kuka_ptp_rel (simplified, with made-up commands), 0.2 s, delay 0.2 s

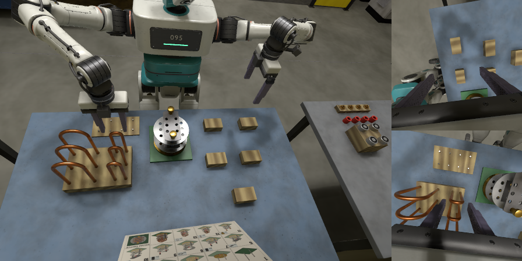R joints 127 39 -119 91 118 -86 42, 484 -229 226, 0 0 -100, -4 100 0, 62. L joints 130 69 -96 119 118 -110 -34, 330 309 281, 0 0 -100, 100 4 0, 128. Torso joints 326. Base. Camera 898 -77 872, -52 18 -84, 11 98 15

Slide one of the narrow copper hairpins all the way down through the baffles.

R: PTP_REL {A1 -2.14, A2 0.63, A3 -0.43, A4 1.57, A5 -1.88, A6 2.37, A7 0.30}
L: GRIP(128.0)
